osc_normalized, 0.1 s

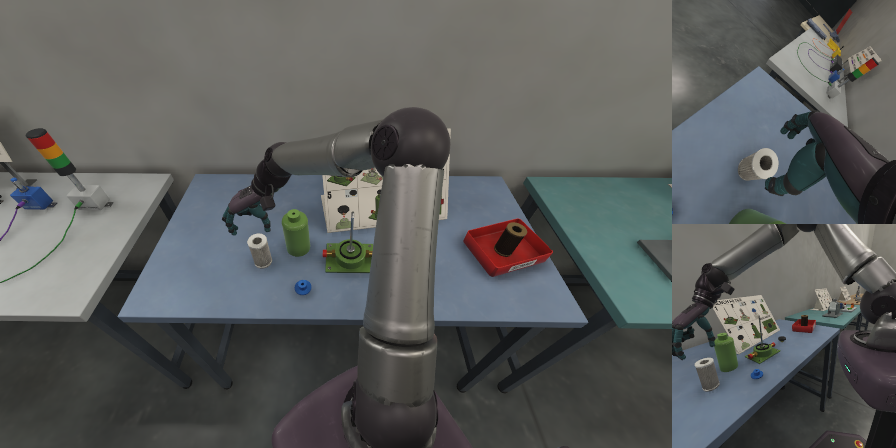R 592 71 153, 0 0 -100, 43 90 0, 73, tips 15 3 124, 24 91 126, 6 91 125, -10 40 66, -21 39 59. Base. Camera 14 116 742, 60 -32 -73, -47 -88 0

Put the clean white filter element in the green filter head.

[-0.001, -0.003, -0.017, 0.003, 0.002, 0.017, -0.51, 0.000, 0.000, 0.000, 0.000, 0.000, 0.000, 0.000, 0.000, 0.000, 0.000, 0.000, 0.000, 0.000, 0.000, 0.000, 0.000, 0.000, 0.000]
